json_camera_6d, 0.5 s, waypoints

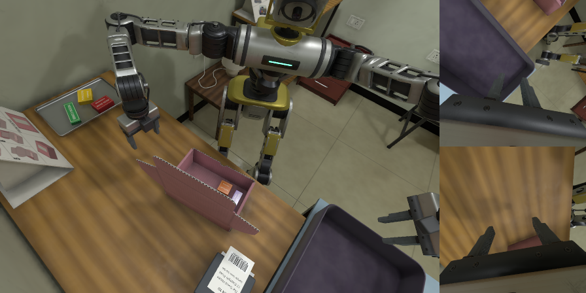R -247 -30 722, -10 57 82, 66 -57 48, 80. L 385 192 499, -30 43 85, 14 -86 48, 35. Base. Camera 1500, 11 -57 -82
{"right": {"position": [-0.247, -0.030, 0.722], "rotation": [-0.740, -0.591, 0.321, 0.665, -0.574, 0.478], "gripper": 0.080}, "left": {"position": [0.385, 0.192, 0.499], "rotation": [-0.945, -0.260, -0.200, 0.135, -0.865, 0.484], "gripper": 0.035}, "base": [0.000, 0.000, 0.000]}

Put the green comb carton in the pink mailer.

{"right": {"position": [-0.428, -0.108, 0.779], "rotation": [-0.647, -0.663, 0.376, 0.755, -0.490, 0.435], "gripper": 0.080}, "left": {"position": [0.385, 0.192, 0.499], "rotation": [-0.945, -0.259, -0.199, 0.135, -0.865, 0.484], "gripper": 0.035}, "base": [0.000, 0.000, 0.000]}
